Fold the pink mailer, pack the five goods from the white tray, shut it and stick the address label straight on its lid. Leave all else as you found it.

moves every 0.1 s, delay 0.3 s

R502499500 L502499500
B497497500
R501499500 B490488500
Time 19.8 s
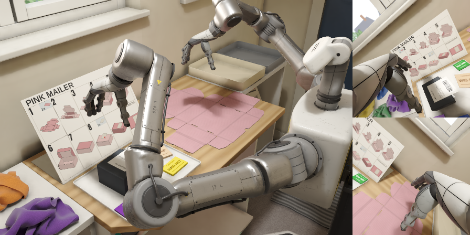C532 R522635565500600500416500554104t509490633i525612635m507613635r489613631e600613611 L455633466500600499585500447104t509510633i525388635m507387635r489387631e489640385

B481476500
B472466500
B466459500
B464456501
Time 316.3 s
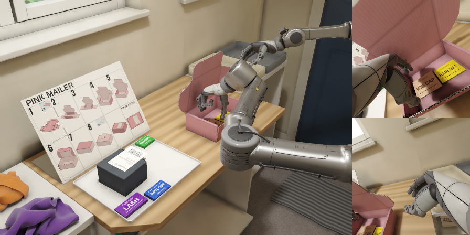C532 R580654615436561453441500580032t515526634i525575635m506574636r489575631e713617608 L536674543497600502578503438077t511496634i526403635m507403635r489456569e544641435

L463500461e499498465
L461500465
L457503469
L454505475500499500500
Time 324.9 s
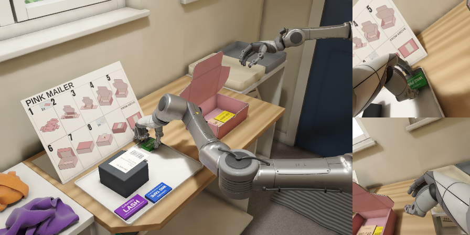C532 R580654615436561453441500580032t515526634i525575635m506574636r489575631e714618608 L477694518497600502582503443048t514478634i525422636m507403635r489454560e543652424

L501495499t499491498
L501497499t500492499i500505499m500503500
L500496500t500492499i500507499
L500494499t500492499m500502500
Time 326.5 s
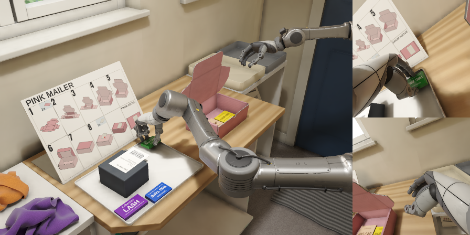C532 R580654615436561453441500580032t515526634i525575635m506574636r489575631e714618608 L478691517497600502582503443036t515473634i526425637m506416635r489454560e543651423

L502502498
hold
L501500499
hold
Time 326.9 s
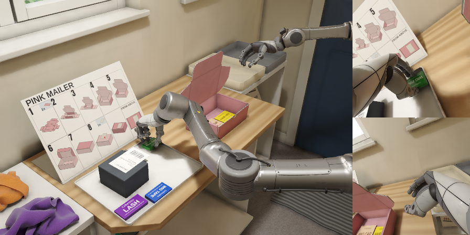C532 R580654615436561453441500580032t515526634i525575635m506574636r489575631e714618608 L479692516497600502582503443036t515473634i526425637m506416635r489454560e543651422

hold
L501500499t502491498
Lt501496499i499505499
Lt500501500i500499500
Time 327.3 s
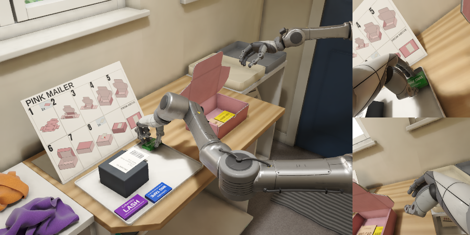C532 R580654615436561453441500580032t515526634i525575635m506574636r489575631e714618608 L479692516497600502582503443036t515473634i526425637m506416635r489454560e543652422

Lm500499500
L501500499t500501500i500499500
Lt500501500i500498500m500498500
Lt500502500i500497500m500497500
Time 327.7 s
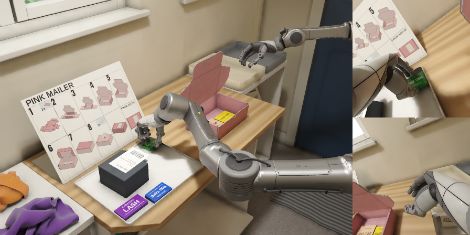C532 R580654615436561453441500580032t515526634i525575635m506574636r489575631e713618608 L479693516497600502582503443037t515474634i526425637m506416635r489454560e543652422

Lt499506500i500493499m500494500r500501502
L501500499t498510500i500487499m500491501r500501505
Lt498511499i499484498m500489500r501503507
Lt499509500i500491499r500502507
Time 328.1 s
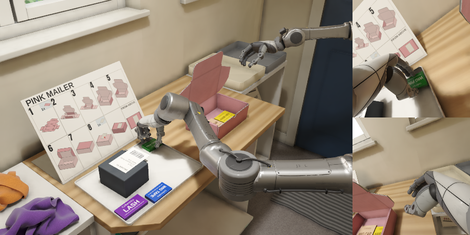C532 R580654614436561453441500580032t515526634i525575635m506574636r489575631e713618608 L479693516497600502582503443043t514477634i526422636m506412635r489454561e543652422

Li500498500m500497500r500501505
Lt500498500i500503500m500503500r500500504
L502498500500503500500i500506500m500507500
L504498501500506500500m500509500
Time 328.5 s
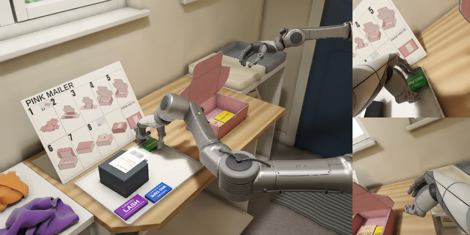C532 R580654615436561453441500580032t515526634i525575635m506574636r489575631e713618608 L479693516497600502582503443068t512489634i526408635m506402635r489457569e543652422

L504498502500508500500m500505500
L503500502500508500500m500505500
L502501502500505500500t500498500i500502500m500501500
L501503500t500493500i500504500m500503500r500500498
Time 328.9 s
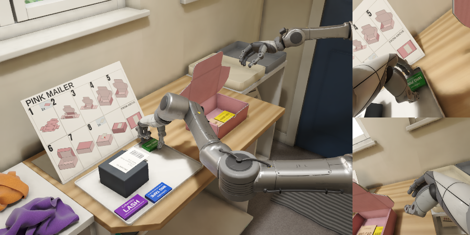C532 R580654615436561453441500580032t515526634i525575635m506574636r489575631e714618608 L480693517497600501577503437057t513485634i526414635m506410635r489457571e543652421

L501503499t500500501i500500501r500500499
L501503498t500502500i500498500r500500501
L501503499i500498500r500500501
L501502499
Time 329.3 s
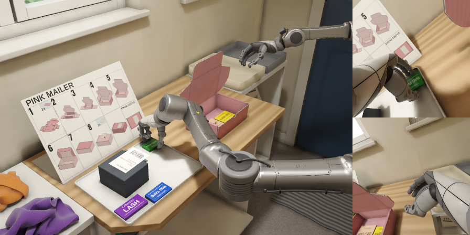C532 R580654615436561453441500580032t515526634i525575635m506574636r489575631e714618608 L480694518498600501574503433050t513481634i526416635m506413635r489457570e543652422

L501502499
L500503499
L501499499
hold
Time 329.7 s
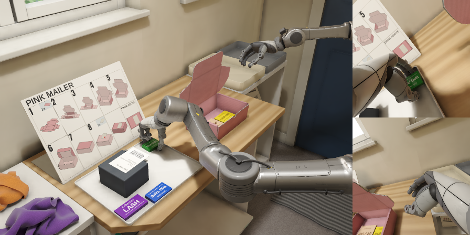C532 R580654615436561453441500580032t515526634i525575635m506574636r489575631e713618608 L480695518498600501574503433054t513484634i526414635m506414635r489457571e543653422

L500499499
hold
hold
hold
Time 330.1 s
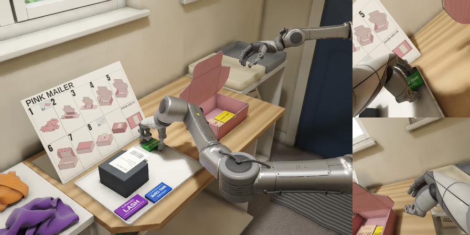C532 R580654615436561453441500580032t515526634i525575635m506574636r489575631e713618608 L480695518498600501574503433054t513485634i526414635m506414635r489457571e543653422

Lt500498500i500501500m500501500
Lt501495500i500505500m500505500
hold
Lt501496500i500505500m500505500
Lt501496500i500505500m500505500
Li500505500m500505500
Lt500501500i500501500m501500500
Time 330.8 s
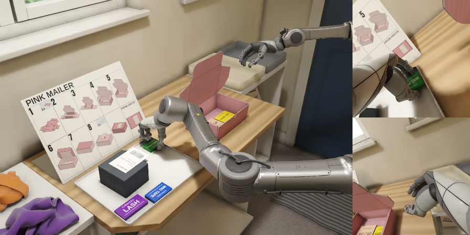C532 R580654615436561453441500580032t515526634i525575635m506574636r489575631e713618608 L480695518498600501574503433045t514480634i526419635m506419635r489457571e543653422

Lt500495499i499501499m500501499r500500499
L500500499t501490498i499503499m500503498r500500497
Lt501487498i499505499m500505498r500500497
L501500499t501489499m500505499r500500497
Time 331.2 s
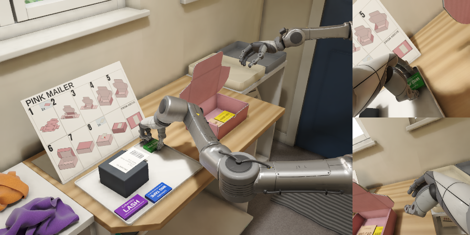C532 R580654615436561453441500580032t515526634i525575635m506574636r489575631e714618608 L480695518498600501574503433043t514480634i526421635m507421635r489457571e543653422

Lt500489498i500506499m500506499r500500497
Lt500489498r500500497
Lt500489498r500500497
Lt500489498r500499497
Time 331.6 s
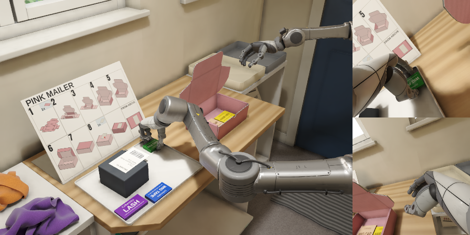C532 R580654614436561453441500580032t515526634i525575635m506574636r489575631e713618608 L480695518498600501574503433041t514478634i525421635m507421635r489457567e543653422

Lt500489498r500499497
Lt500489498r500499497
Lt500489498r500499498
Lt500489498
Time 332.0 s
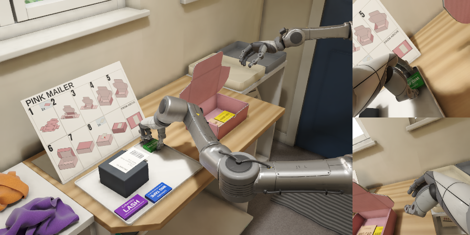C532 R580654615436561453441500580032t515526634i525575635m506574636r489575631e713618608 L480695518498600501574503433041t514478634i526421635m507421635r489456562e543653422

Lt500489498r500498499
Lt500489498
Lt500489498
Lt500489498
L501499499t500489498
L500496499t500489498
L500492499500500500500t500489498
L500490499t500489498
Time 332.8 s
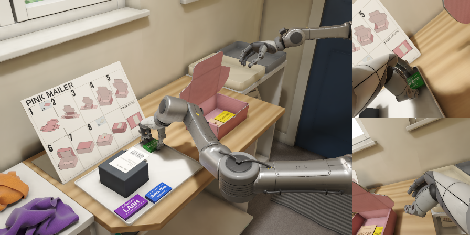C532 R580654614436561453441500580032t515526634i525575635m506574636r489575631e713618608 L480695518498600501574503433041t514478634i526421635m507421635r489453560e543653422

L501489499t500489498
L503486499t500489498
L507483497t500489498
L515478495500499500500t500489498
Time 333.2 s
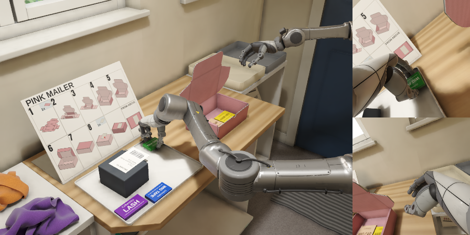C532 R580654615436561453441500580032t515526634i525575635m506574636r489575631e714618608 L480693518498600501574502433041t514478634i526421635m507421635r489453560e543651422

L522475494500498500500t500489498
L532474493500498500500t500489498
L541477493500498499500t500489498
L547480497500498499500t500489498e500490489
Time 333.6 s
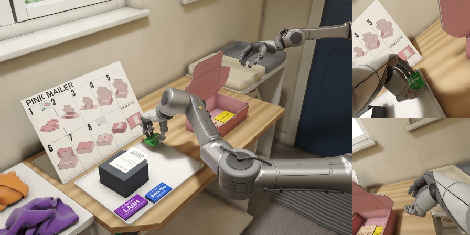C532 R580654615436561453441500580032t515526634i525575635m506574636r489575631e714618608 L485685517498600501575503434041t514478634i526421635m507421635r489453560e543648418

L549483503500498499500t500489498
L549485510499498499500t500489498
L546488515t500489498
L543491522t500489498
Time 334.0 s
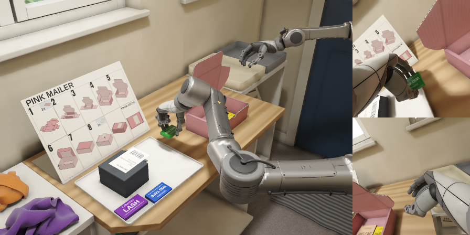C532 R580654614436561453441500580032t515526634i525575635m506574636r489575631e714618608 L505675516497600502577504437041t514478634i526421635m507421635r489453560e543644412

L540494529t500489498
L537496535t500489498e502497539
L534498538t500489498
L532499538t500489498
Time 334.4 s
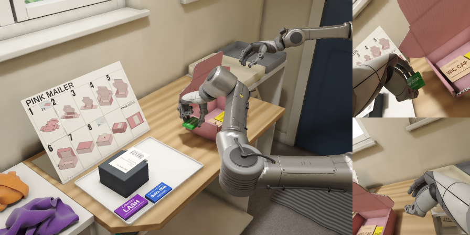C532 R580654614436561453441500580032t515526634i525575635m506574636r489575631e713618608 L521671524497600501578503438041t514478634i526421635m507421635r489453560e543642421

L531501537t500489498
L531501537t500489498
L531500538t500489498e512498542
L530502538t500489498
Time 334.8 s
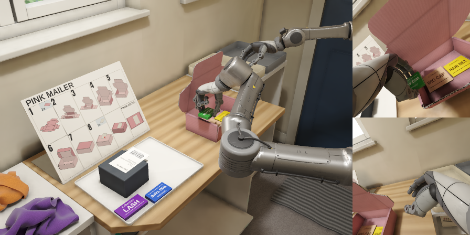C532 R580654615436561453441500580032t515526634i525575635m506574636r489575631e713618608 L537671543498600500578502438041t514478634i526421635m507421635r489453560e545642439

L528506538t500489498
L521519533t500489498
L513531527t500489498
L505535517t500489498e508518515
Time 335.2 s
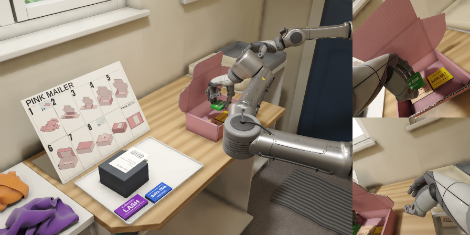C532 R580654615436561453441500580032t515526634i525575635m506574636r489575631e713617608 L548672558498600500578502438040t514478634i526421635m507421635r489453560e551642457

L500533508t500489498
L498525502t501489498
L499517500t501489498
L500511499t501489498
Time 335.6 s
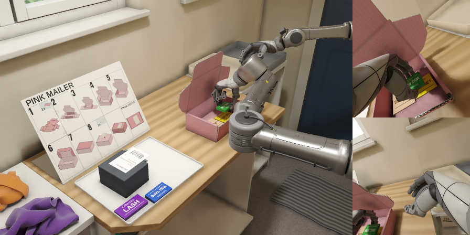C532 R580654615436561453441500580032t515526634i525575635m506574636r489575631e713618608 L553685569498600500578502438040t514478634i526421635m507421635r489453560e555648465

L501507499t501489498
L500503499t501489498
Lt501489498
Lt501489498
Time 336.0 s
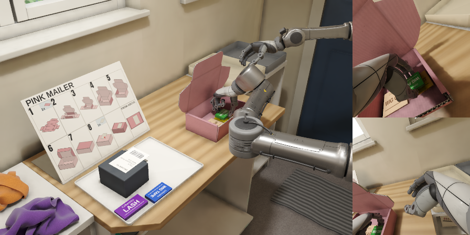C532 R580654615436561453441500580032t515526634i525575635m506574636r489575631e713618608 L552692569498600501578502438040t514478634i526421635m507421635r489453560e555652465

Lt501489498
L501499499t501489498
Lt501489498
Lt500494499i500503500m500503499
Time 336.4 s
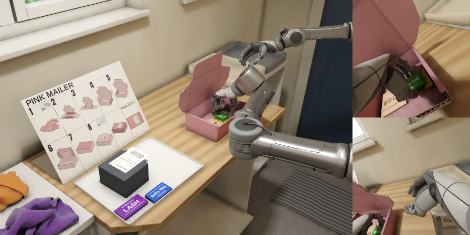C532 R580654615436561453441500580032t515526634i525575635m506574636r489575631e713618608 L552693569498600501578502438040t514478634i526421635m507421635r489453560e555653465

L500498499t500499500i500501500m500501500
L500498500t500501500i500499500m500499500
hold
L500495498t500501500i500499500m500499500
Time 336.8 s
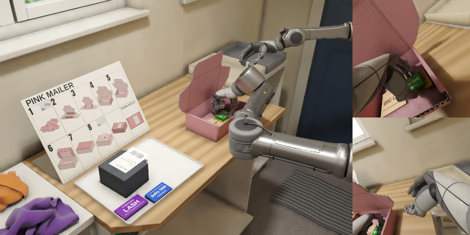C532 R580654615436561453441500580032t515526634i525575635m506574636r489575631e713618608 L552693570498600501578502438042t514479634i526421635m507421635r489453560e555653465

L501487497i500499500m500499500
L501477495t499504500i500496500m500496500
L501468492t499507500i500492500m500492500r500502505
L498464485r500503507
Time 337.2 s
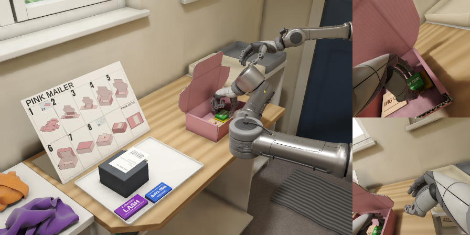C532 R580654615436561453441500580032t515526634i525575635m506574636r489575631e713618608 L552691570498600501578502438044t514480634i526420635m507419635r489453560e555651465

L490465474r500503507
Re496502501 L482472465r500501506e486485471
L474484459
L469493457
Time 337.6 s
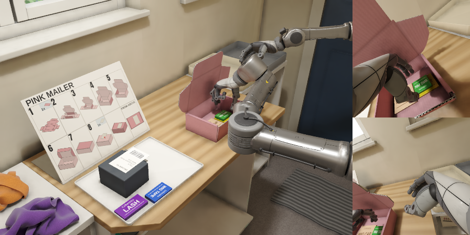C532 R580654615436561453441500580032t515526634i525575635m506574636r489575631e713618608 L551677563498600501578503438059t512487634i526412635m507412635r489456567e552645460

L467498457r500500501
L467498458e489499458
L468498458
L468498458
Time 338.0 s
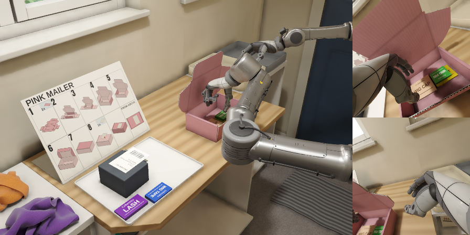C532 R580654615436561453441500580032t515526634i525575635m506574636r489575631e713618608 L537673544498600501578503438059t512487634i526412635m507411635r489456571e546643442

L469500458
L470500457
L472500454
L475501452
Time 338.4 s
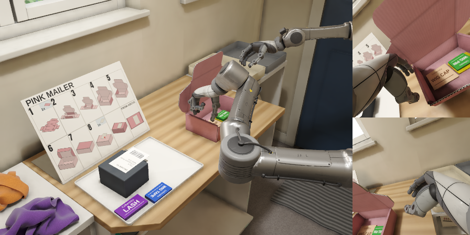C532 R580654615436561453441500580032t515526634i525575635m506574636r489575631e713618608 L525672528498600501578502438059t512487634i526412635m507411635r489456571e543643423

L477501451e505496455
Re497504500 L479501451
L479500451
L480499451500501500500
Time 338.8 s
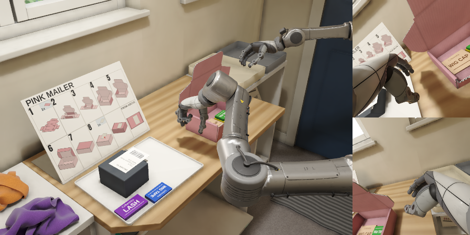C532 R580654614436561453441500580032t515526634i525575635m506574636r489575631e714619608 L513673505498600501578503438059t512487634i526412635m507411635r489456571e544642404

L480502450
L478500451
L477499453
L476499454
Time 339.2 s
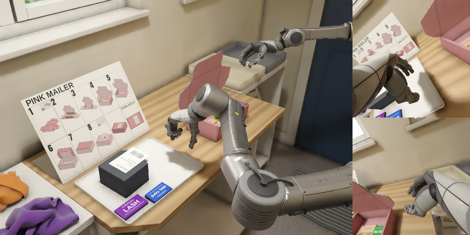C532 R580654614436561453441500580032t515526634i525575635m506574636r489575631e713619608 L504674484498600501577502437059t512487634i526412635m507411635r489456571e549640384

L475500454500500500500
L474502455
L472502456
L472502457500501500500
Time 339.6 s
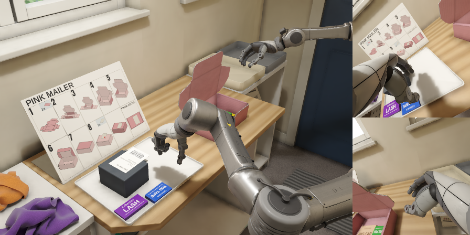C532 R580654614436561453441500580032t515526634i525575635m506574636r489575631e713619608 L495674467498600501577502437059t512487634i526412635m507411635r489456571e556637371

L473503457
L471505458e505497493
L468507461
L469512470
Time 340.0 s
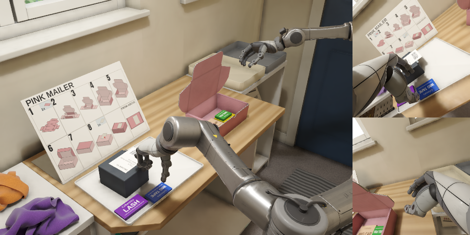C532 R579654614436561453441500580032t515526634i525575635m506574636r489575631e713619608 L483675448498600501576502436059t512487634i526412635m507411635r489456571e561635364

L474520485
L481522497
L488517503
L493510503
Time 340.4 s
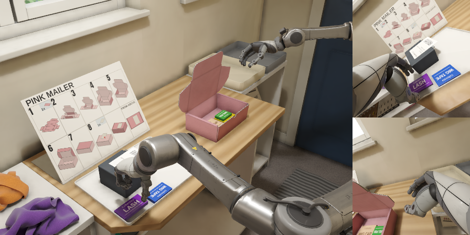C532 R579654614436561453441500581032t515526634i525575635m506574636r489575631e713618608 L470681435499600502576502436059t512487634i526412635m507411635r489456571e560637365

hold
hold
hold
hold
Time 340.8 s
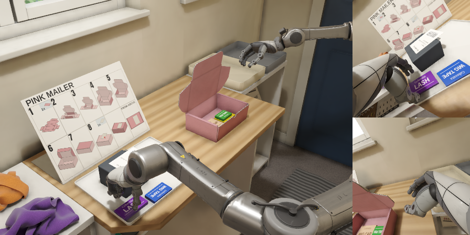C532 R579654614436561453441500580032t515526634i525575635m506574636r489575631e713618608 L466687436498600501577502436059t512487634i526412635m507411635r489456571e558641368

hold
L501499500t500498500i499502500m500501500
L500501500t500496500m500502500
L500503500t500499500i500501500m500501500
L500505501t500499500m500501500
L500505501
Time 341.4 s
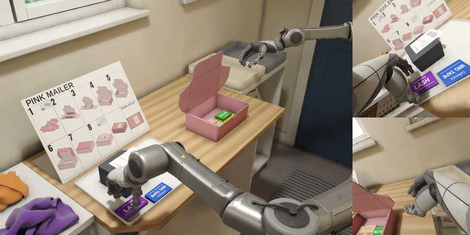C532 R579653614436561453441500580032t515526634i525575635m506574636r489575631e713618608 L466687436498600501577502436057t513486634i525413635m507412635r489456571e558641368

L501505500
L501505499
L501505499
L500504500
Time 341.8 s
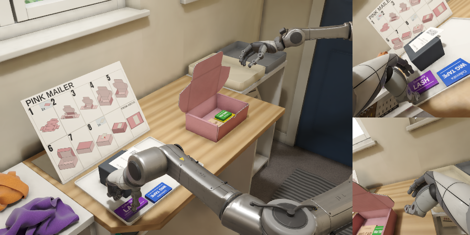C532 R579654614436561453441500580032t515526634i525575635m506574636r489575631e713618608 L465689436498600501577502436055t513485634i526413635m507413635r489456571e557642368

L500504501
L501504500
L501504499
L501503499
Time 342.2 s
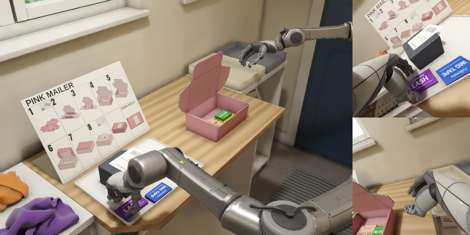C532 R579654614436561453441500580032t515526634i525575635m506574636r489575631e713618608 L465692436498600501577502436055t513485634i526413635m507413635r489456571e557643368

L501503500
L501503500
L501503500
L501503500
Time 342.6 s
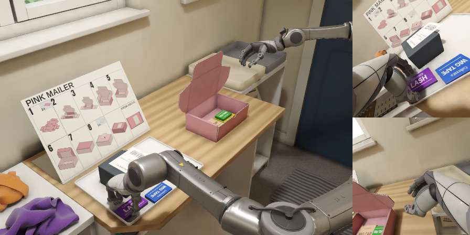C532 R579653614436561453441500580032t515526634i525575635m506574636r489575631e713618608 L465694436498600501577502436055t513485634i526413635m507413635r489456571e557644368

L501503500
L502502500
L501499500
hold
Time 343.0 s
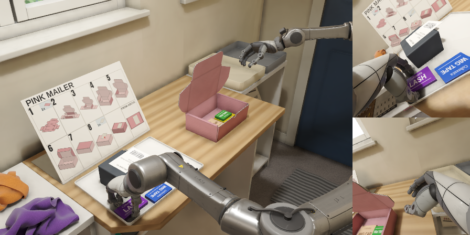C532 R580653614436561453441500580032t515526634i525575635m506574636r489575631e713618608 L465695436498600501577502436055t513485634i526413635m507413635r489456571e557645368

Lt500501500
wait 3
Lt500498500i500502500m500502500
L502499499t501495500i500505500m500505500
Lm500505500
L501499500t501496500i500505500m500505500
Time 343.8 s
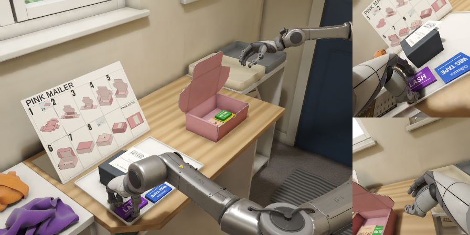C532 R579654614436561453441500580032t515526634i525575635m506574636r489575631e713618608 L465695436498600501577502436055t513485634i526413635m507413635r489456571e557645368

Lt501496500i500505500m500505500
Lt500501500i500505500m500501500
Lt500499500i499500500m500501500
Lt500494500i499501500m500503499r500500499
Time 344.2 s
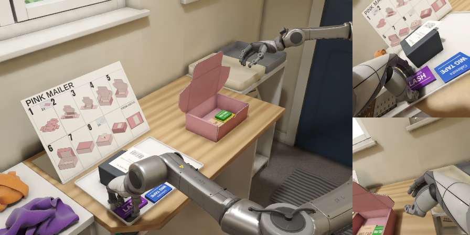C532 R579653614436561453441500580032t515526634i525575635m506574636r489575631e713618608 L465695436498600501577502436046t513481634i526419635m507419635r489456571e557645368

Lt501488498i499503499m500505498r500500497
L501500500t501487498i500505499m500506498
Lt501488498i500505499r500500497
Lt501488498i500506499m499507498r500500497
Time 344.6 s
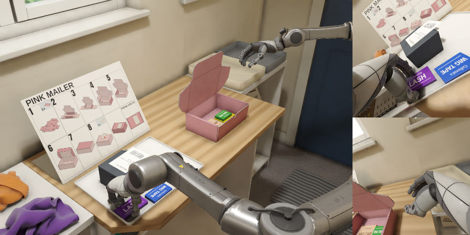C532 R579654614436561453441500580032t515526634i525575635m506574636r489575631e713618608 L465695436498600501577502436045t513481634i525420636m507420635r489456570e557645368

Lt500488498r500500497
Lt500488498r500500497
Lt500488498m500507499r500499497
Lt500488498r500499497
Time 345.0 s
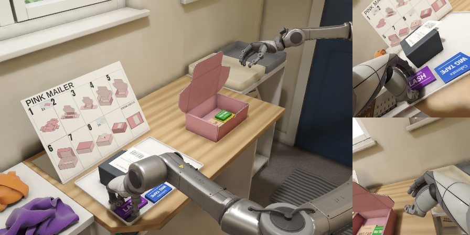C532 R579653614436561453441500580032t515526634i525575635m506574636r489575631e713618608 L465695436498600501577502436043t514480634i526421635m507420635r489456566e557645368

Lt500488498r500499497
Lt500488498r500499498
Lt500488498r500499499
Lt500488498r500498499
